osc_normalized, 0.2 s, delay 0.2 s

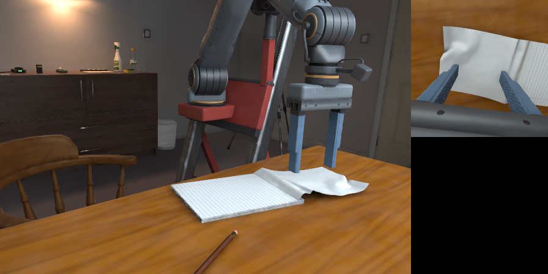R 338 634 44, 0 0 -100, 96 -26 0, 84. Camera 950 1007 264, -63 -74 -24, -77 64 3

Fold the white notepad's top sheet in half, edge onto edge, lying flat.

[0.019, 0.006, -0.068, -0.001, 0.001, -0.037, -0.32]
